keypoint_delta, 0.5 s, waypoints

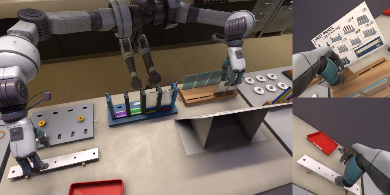R -368 568 181, 1 100 -3, 23 -3 -97, 59, tips 22 19 153, 30 98 155, 5 98 154. L 432 538 561, 1 100 -4, -24 4 97, 23, tips 21 -36 153, 30 -79 155, 6 -79 155. Camera 669, 2 78 63, 100 -2 0

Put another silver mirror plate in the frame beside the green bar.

R500500501499500503502499495t500500500 L500502500500501496499501504t500500501i500500500m500500500
